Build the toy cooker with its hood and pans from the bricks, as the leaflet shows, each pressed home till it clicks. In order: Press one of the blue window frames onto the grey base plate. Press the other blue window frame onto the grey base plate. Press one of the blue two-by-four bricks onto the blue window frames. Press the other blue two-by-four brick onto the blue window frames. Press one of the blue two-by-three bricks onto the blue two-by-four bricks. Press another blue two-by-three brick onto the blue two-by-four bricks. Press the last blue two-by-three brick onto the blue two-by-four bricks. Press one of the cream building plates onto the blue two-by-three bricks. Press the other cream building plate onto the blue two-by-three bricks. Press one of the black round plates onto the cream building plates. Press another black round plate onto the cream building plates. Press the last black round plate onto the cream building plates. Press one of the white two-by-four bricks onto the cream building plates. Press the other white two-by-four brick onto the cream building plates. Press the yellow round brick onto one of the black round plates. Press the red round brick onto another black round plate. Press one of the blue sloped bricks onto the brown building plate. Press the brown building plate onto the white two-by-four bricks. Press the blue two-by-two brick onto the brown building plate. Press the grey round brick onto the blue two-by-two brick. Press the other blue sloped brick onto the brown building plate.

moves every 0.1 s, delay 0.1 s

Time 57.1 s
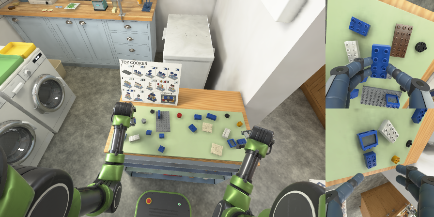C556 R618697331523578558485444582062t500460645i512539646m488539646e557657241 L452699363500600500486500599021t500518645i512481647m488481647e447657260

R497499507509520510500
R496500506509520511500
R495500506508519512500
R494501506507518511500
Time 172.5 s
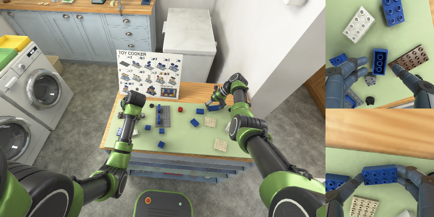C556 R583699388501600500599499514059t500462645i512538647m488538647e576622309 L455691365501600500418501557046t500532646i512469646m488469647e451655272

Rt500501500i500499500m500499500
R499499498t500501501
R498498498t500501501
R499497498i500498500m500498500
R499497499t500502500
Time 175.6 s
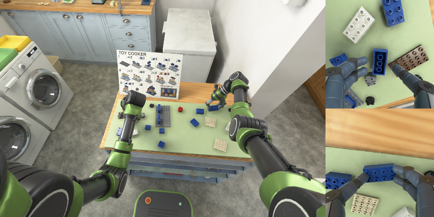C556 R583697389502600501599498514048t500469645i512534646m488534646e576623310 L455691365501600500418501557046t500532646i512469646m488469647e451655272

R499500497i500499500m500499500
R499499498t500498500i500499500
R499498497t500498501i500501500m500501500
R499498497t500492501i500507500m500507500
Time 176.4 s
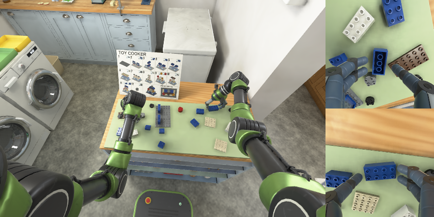C556 R583696387501600500599499514072t500455645i512543646m488544646e576625307 L455690364501600500418501557046t500532646i512469646m488469647e451655271

hold
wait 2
R501502500
R501505501500500501500
R501508501
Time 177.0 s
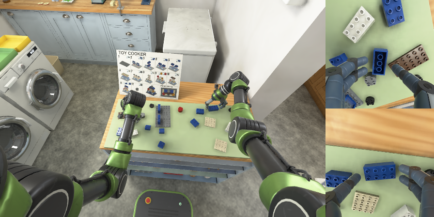C556 R583697388501600500599499514074t500454645i512544646m488545646e576624308 L455691365501600500418501557046t500532646i512469646m488469647e451655272

R501508500
R500508499
R500506499
R500504499
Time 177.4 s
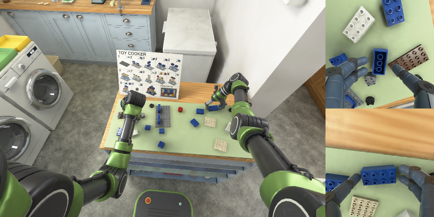C556 R583700388500600500599500514074t500454645i512544646m488545646e577621310 L455691364501600500418501557046t500532646i512469646m488469647e451655271

hold
hold
R499499498
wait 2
Rt500501500i500499500m500499500
Rt500508500i500494500m500494500
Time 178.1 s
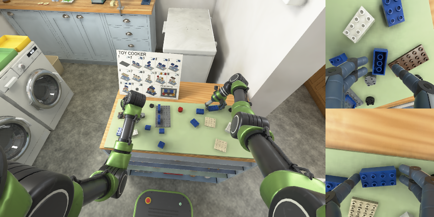C556 R584700388500600500599500514074t500454645i512545646m488545646e577621311 L455691365501600500418501557046t500532646i512469646m488469647e451655272

Rt500504500i500496500m500496500
Rt500506500i500494500m500494500
Rt500514498i500488499m500488499
Rt500500501i500499500m500499500
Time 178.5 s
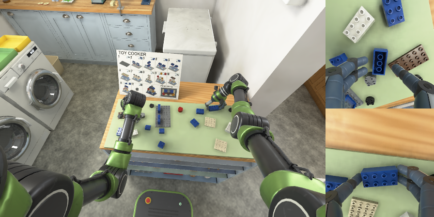C556 R584700388500600500599500514059t500462645i512538646m488538646e577621311 L455691365501600500418501557046t500532646i512469646m488469647e451655272

Rt500497500
hold
hold
hold
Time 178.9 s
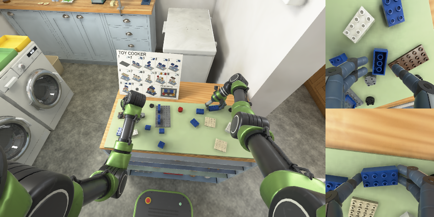C556 R584700388500600500599500514062t500460645i512539646m488539646e577621311 L455691365501600500418501557046t500532646i512469646m488469647e451655272

hold
Rt500502500i500498500m500498500
Rt500506500i500496500m500496500
Rt500502500i500499500m500499500
Rt500505500i500496500m500496500
Rt500506499i500495500m500495500
Rt500505500m500496500
Rt500502500i500498500
Rt500501500m500498500
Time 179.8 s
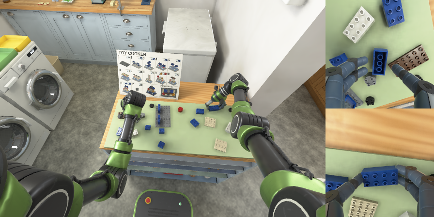C556 R584700388500600500599500514058t500463645i512538646m488538646e577620311 L455691365501600500418501557046t500532646i512469646m488469647e451655272

Rt500501500i500499500m500499500
Rt500501500
Rt500500501i500499500m500499500 L500500499
L499503498500500501500
Rt500501500 L499507498
L500510498
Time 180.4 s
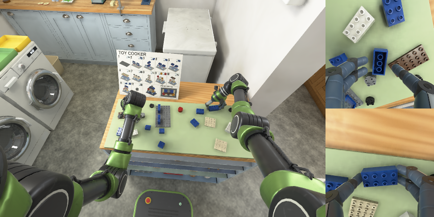C556 R584700388500600500599500514061t500461646i512539646m488539646e577620311 L455691365500600500418500557046t500532646i512469646m488469647e451655272

L500511499
L500511498
R499498499 L500511498
R499497499 L500511498
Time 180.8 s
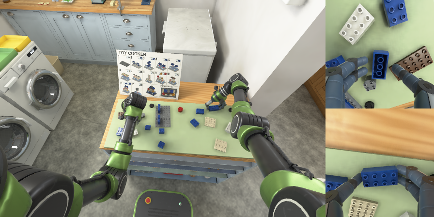C556 R584700388500600500599500514061t500461646i512539646m488538646e577621311 L455695364500600500418500557046t500532646i512469646m488469647e451655270

R499496498 L500510498
L499509499
R499497498 L499507499
R499497498 L499505499
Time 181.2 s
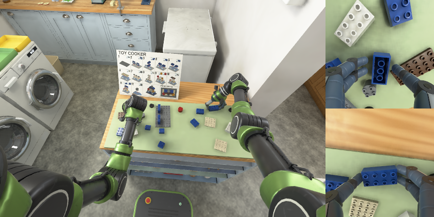C556 R583700388500600500599500514061t500461646i512538646m488538646e577621310 L455698364500600500418500557046t500532646i512469646m488469647e450655270

hold
hold
hold
Lt500495500i500504500m500504500
Lt500494500i500505500m500505500
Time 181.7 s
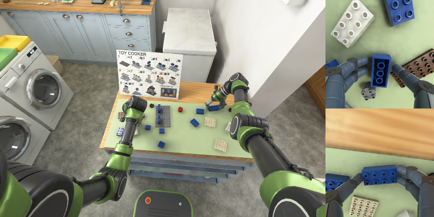C556 R583699388500600500599500514061t500461646i512539646m488539646e577621310 L455699364500600500418500557046t500532646i512469646m488469647e450655270

Lt500494500m500505500
Lt500498499i500501500m500501500
Lt500494498i500504499m500504499
Lt500499500i500502500m500502500
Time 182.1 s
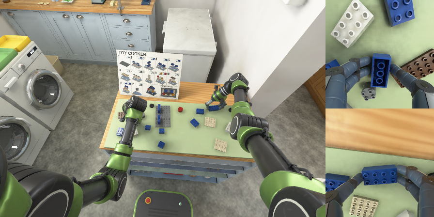C556 R583699388500600500599500514061t500461645i512538646m488538646e577621310 L455699364500600500418500557035t500526645i512474646m488474647e450655270

Lt500497500m500502500
Lt500495499i500504499m500504499
Li500504499
Lt500498500i500503500m500503500
Li500501500m500501500
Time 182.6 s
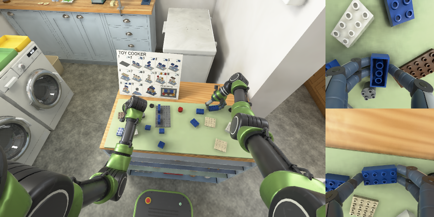C556 R583699388500600500599500514061t500461645i512538646m488538646e577621310 L455699364500600500418500557027t500522644i512477646m488477646e450655270

Lt500501500
hold
Lt500501500i500500501m500500501
Lt500497500i500501500m500501500
Lt500494499i500504499m500504499
Lt500499500i500501500m500501500
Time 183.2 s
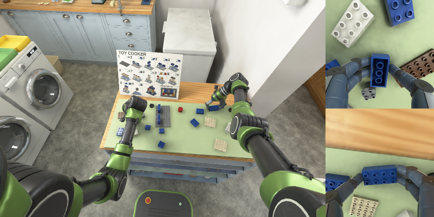C556 R583699388500600500599500514061t500461645i512538646m488538646e577621310 L455699364500600500418500557028t500522645i512477646m488477646e450655270

Lt500497499i500504499m500504499
Lt500494498i500506499m500506499
Lt500494498
Li500504500
Lt500497500m500503500
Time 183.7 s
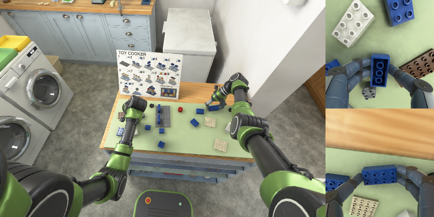C556 R583699388500600500599500514061t500461645i512538646m488538646e577621310 L455699364500600500418500557025t500521644i512479646m488479646e450655270

Lt500498500i500502500m500502500
hold
hold
Lt500494499i500505499m500505499
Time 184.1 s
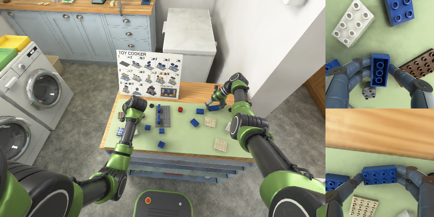C556 R583699388500600500599500514061t500461645i512538646m488538646e577621310 L455699364500600500418500557026t500522645i512478646m488479646e450655270

Lt500493498i500506499m500506499
Lt500493498
hold
Lt500495499i500504499
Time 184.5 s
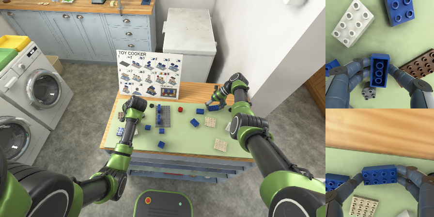C556 R583699388500600500599500514061t500461645i512538646m488538646e577621310 L455699364500600500418500557023t500520645i512480647m488480647e450655270

Lt500496499m500504499
Lt500497499i500503499m500503499
Lt500498499
Li500502500m500502500
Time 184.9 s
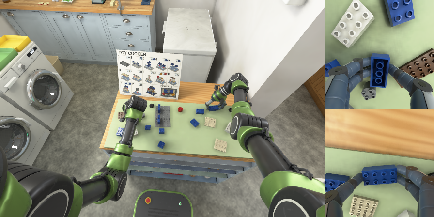C556 R583699388500600500599500514061t500461645i512538646m488538646e577621310 L455699364500600500418500557025t500521645i512479646m488480646e450655270

Lt500495499i500504499m500504499
L499499500t500493499i500505499m500505499
L500499500m500506499
L500496500m500505499
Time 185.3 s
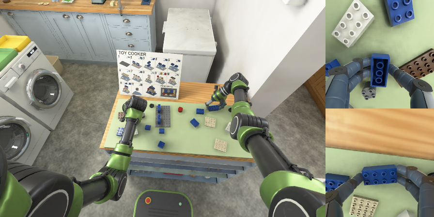C556 R583699388500600500599500514061t500461645i512538646m488538646e577621310 L455699364500600500418500557024t500521645i512479646m488480647e450655270

L500495500t500496499i500504499m500504499
Lt500497499i500503499m500503499
Lt500498499m500502499
Li500502500
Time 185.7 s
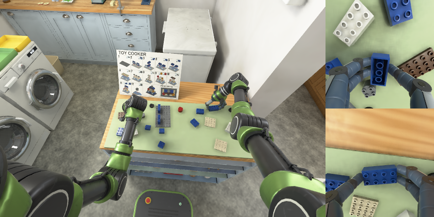C556 R583699388500600500599500514061t500461645i512538646m488538646e577621310 L455698364500600500418500557025t500521646i512479646m488480647e451655270

Lt500498500m500502500
Lt500496499i500503500m500503500
Lt500494499i500504499
Lt500495499
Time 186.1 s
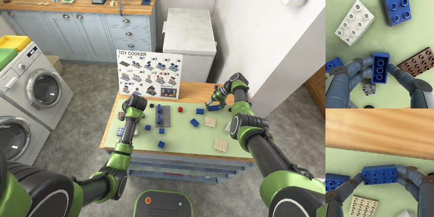C556 R583699388500600500599500514061t500461645i512538646m488538646e577621310 L455697365500600500418500557025t500522645i512480647m488480647e450655271

L500505499t500496499i500503499
Lt500493498i500505499m500506499
Lt500489496i500508498m500509497
L499505499i500509498m500509497
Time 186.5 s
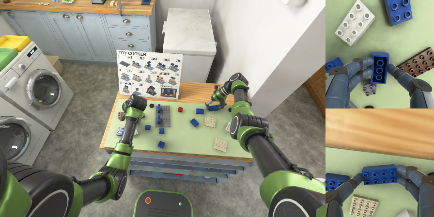C556 R583699388500600500599500514061t500461645i512538646m488538646e577621311 L455697365500600500418500557023t500521645i512480646m488480646e450655271

Lt500489497
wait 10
L499504500
L498502500
L498500500
L498499499
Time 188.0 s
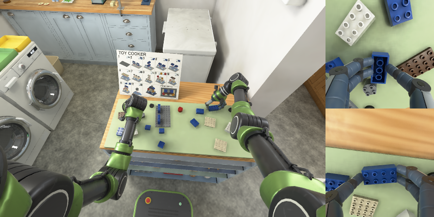C556 R583699388500600500599500514061t500461645i512538646m488538646e577621311 L455697365500600500418500557021t500519645i512480646m488481645e450655271

L499497499
L499498499t500494498i500508498
Lt500495498i500506499m500506499
L498500500t500494498m500506499
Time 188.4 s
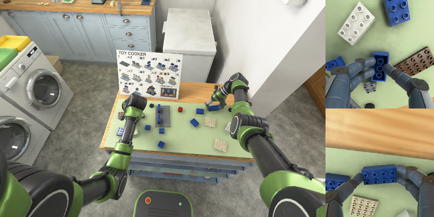C556 R583699388500600500599500514061t500461645i512538646m488538646e577621311 L455695365500600500418500557014t500515644i512484645m488484645e450655271

hold
L499501499t500493498i500506498m500507498
Lm500507498
hold
Lt500494498m500506499
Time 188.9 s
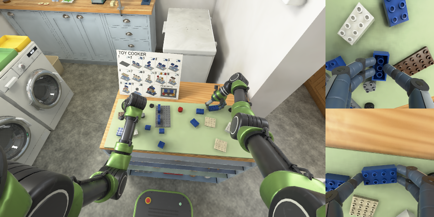C556 R583699388500600500599500514061t500461645i512538646m488538646e577621310 L455695364500600500418500557014t500515644i512484646m488485646e450655271

Lt500498499i500501500m500501500
L499501500t500503501i500497501m500497501
L500500500t500505501i500496501m500495501
L500499500t500511501i500490501m500489501
Lt500513501i500487501m500487501
Li500490500m500490500
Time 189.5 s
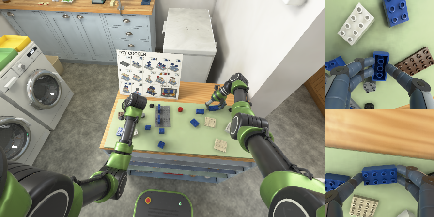C556 R583699388500600500599500514061t500461645i512538646m488538646e577621310 L455695364500600500418500557024t500521645i512480646m488480647e451655271

hold
hold
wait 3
L499501500
L499502501500499499500
